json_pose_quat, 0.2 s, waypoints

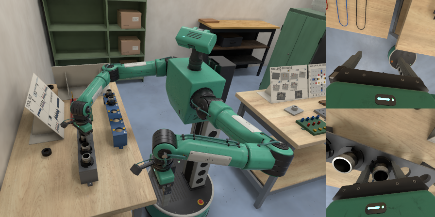R 668 8 109, -1 0 -100, 49 -87 0, 62. L 437 548 306, 0 0 -100, 0 -100 0, 110. Base. Camera 640 979 960, -33 -76 -56, -94 34 9
{"right": {"position": [0.668, 0.008, 0.109], "rotation": [0.001, 0.967, 0.255, -0.003], "gripper": 0.062}, "left": {"position": [0.437, 0.548, 0.306], "rotation": [0.001, 1.000, 0.000, -0.001], "gripper": 0.110}, "base": [0.000, 0.000, 0.000]}

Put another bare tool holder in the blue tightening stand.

{"right": {"position": [0.667, 0.007, 0.109], "rotation": [0.001, 0.967, 0.255, -0.004], "gripper": 0.052}, "left": {"rotation": [0.000, 1.000, 0.000, 0.000]}}
